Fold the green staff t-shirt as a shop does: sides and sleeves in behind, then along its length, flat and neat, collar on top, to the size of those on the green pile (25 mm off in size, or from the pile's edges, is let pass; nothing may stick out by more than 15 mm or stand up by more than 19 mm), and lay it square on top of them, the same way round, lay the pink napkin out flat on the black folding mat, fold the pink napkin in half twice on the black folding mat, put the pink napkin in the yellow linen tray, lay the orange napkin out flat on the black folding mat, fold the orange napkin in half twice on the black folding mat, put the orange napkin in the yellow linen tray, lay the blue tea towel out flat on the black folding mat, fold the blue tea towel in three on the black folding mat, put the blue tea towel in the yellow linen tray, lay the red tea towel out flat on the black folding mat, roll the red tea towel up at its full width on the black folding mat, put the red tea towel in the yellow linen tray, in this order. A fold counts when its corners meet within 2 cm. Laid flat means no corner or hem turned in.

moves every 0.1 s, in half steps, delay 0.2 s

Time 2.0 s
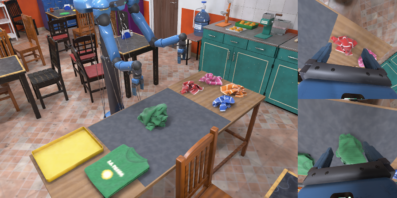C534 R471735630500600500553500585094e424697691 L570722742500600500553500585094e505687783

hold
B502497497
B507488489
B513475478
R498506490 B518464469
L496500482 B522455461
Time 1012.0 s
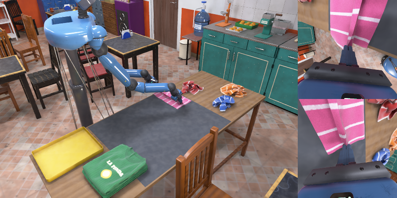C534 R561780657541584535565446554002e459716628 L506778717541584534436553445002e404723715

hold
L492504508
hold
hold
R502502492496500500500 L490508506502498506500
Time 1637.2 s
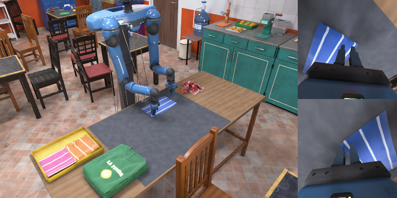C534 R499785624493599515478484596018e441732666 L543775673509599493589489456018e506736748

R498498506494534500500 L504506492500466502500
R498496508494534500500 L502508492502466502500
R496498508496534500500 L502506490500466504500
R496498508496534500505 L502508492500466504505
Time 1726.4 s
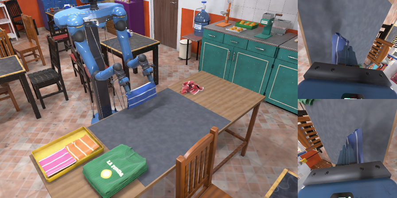C534 R450738626536583458446556563004e373728692 L498738666536583458554444437004e442728752

B513435500
B513433500
B513432500
B513430500
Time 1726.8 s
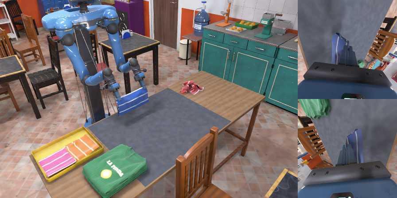C534 R433738604536583458446556563004e355728670 L481739644536583458554444437004e425728730

B514429500
B514429500
B514428499
B514429499
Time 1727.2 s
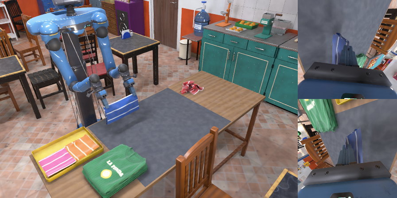C534 R413738579536583458446556563004e336728645 L461738620537583458554444437004e405728706

B514429500
B513431500
B513431500
B513433500
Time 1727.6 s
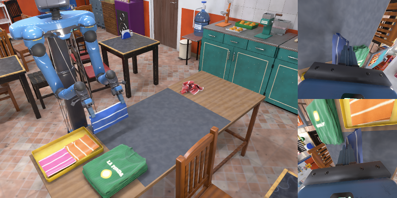C534 R393738553536583458446556563004e316728620 L441738594537583458554444437004e385728680

B513435500
B512439499
L500500502 B511442500
B511444500
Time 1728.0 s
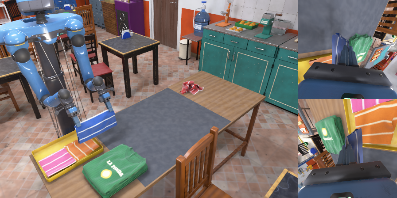C534 R374738529536583458446556563004e297728596 L422738570537583458554444437004e366728656

B510448500
B509451500
B509456500
B508460499
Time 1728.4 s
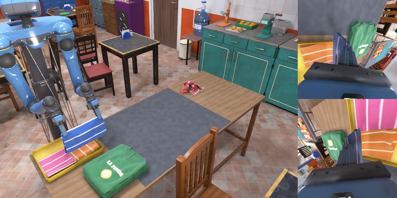C534 R358738509536583458446556563004e281728576 L406739550536583458554444437004e351728637

B507465499
B506470500
B505475500
B504479500
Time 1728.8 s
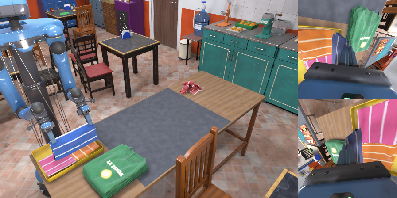C534 R346738495536583458446556563004e269728562 L394739535536583458554444437004e339729622

B503484500
B502490500
B501495500
hold
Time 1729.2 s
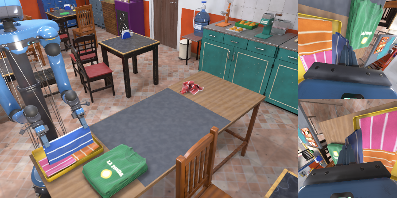C534 R340738487536583458446556563004e263728554 L388738528536583458554444437004e333728615

hold
hold
hold
hold
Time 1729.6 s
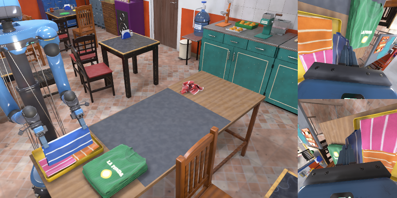C534 R340738486536583458446556563004e262728553 L387739527536583458554444437004e332728614

hold
hold
hold
hold
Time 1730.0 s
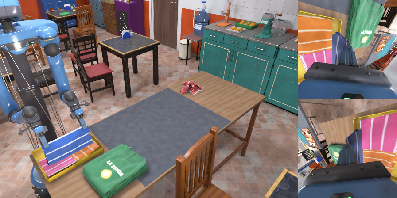C534 R340738486536583458446556563004e262728553 L387739527536583458554444437004e332729614

R502504498 L502504498
R504512494502500502500 L504512494502500502500
R506520490 L508520492
R510524488502500502500 L510526490502500502500
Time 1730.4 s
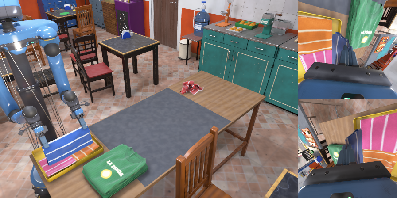C534 R340739486536583458446556563004e262728553 L387739527536583458554444437004e332728614

R508528492 L508530492502498502500
R506528494502500500500 L504530494502498502500
R500530500504500502500 L500530500504500502500
R498532504504500502500 L498530504504500502500
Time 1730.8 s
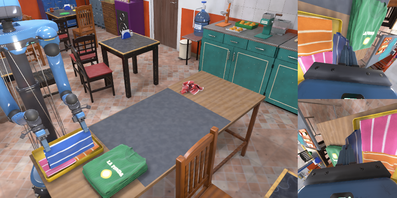C534 R342744484535584459445554564004e263728552 L389745525535584459555446436004e333728613

R496532506504500502500 L496530506504500504500
R494528506504500504500 L494528506
R492520508 L494522508
R492514512 L492514510
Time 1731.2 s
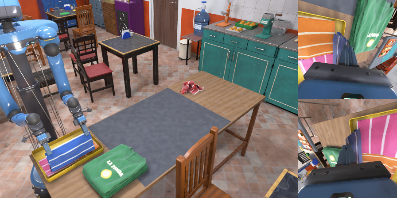C534 R342751484534586462445551566004e262728553 L389751525533586462556449435004e333728613

R490510514 L490510512
R488510514 L488510514
R486514514 L488512514
R486516514 L486516514
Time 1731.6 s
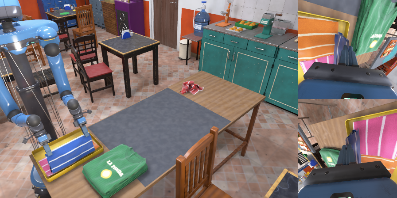C534 R340755487533587462444550566004e260729555 L387755527533586462556450434004e331730616

R486520514 L486520514
R486522516 L488518512
R490516512 L490516512
R494512508 L494510508
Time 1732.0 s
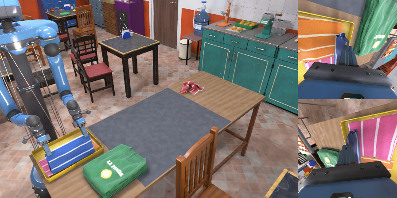C534 R337759490533587462444550566004e256731558 L385759530533586462556449435004e329731620

L496504504
hold
L500500500
hold
